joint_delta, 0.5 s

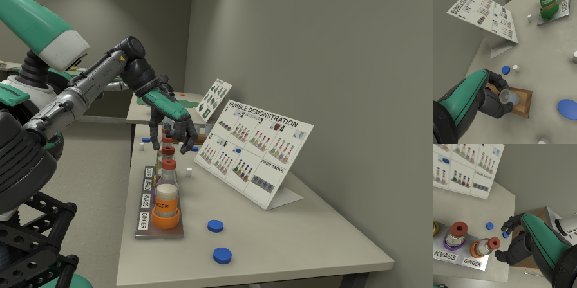R joints 123 67 -70 131 82 -102 70, 452 -209 1017, 0 0 -100, 98 -19 0, 47, tips 15 15 124, 24 78 125, 6 78 125, -10 40 66, -21 39 59. L joints 91 81 -63 73 116 -81 -59, 532 497 886, 0 0 -100, -64 77 0, 26, tips 15 -25 124, 24 -66 125, 6 -67 125, -10 -40 64, -21 -39 58. Torso joints 129. Base. Camera 385 -835 1231, 26 92 -30, 96 -24 12

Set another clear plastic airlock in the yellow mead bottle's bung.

R502500502499502499499501t500499500i500501500m500501500r500500500l500500499 L582490459485493465516484t502479494i499510497m500511496r500500494l500499495 T499
